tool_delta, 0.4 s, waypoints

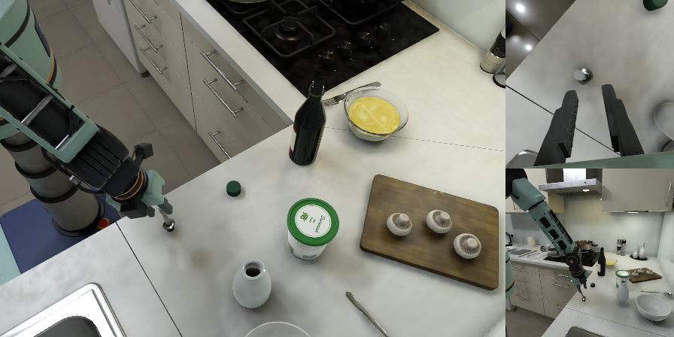R -157 724 372, 27 96 9, 96 -27 3, 26. Camera 794, 2 83 55, 100 -3 0

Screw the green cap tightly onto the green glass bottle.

R499491551500500500500
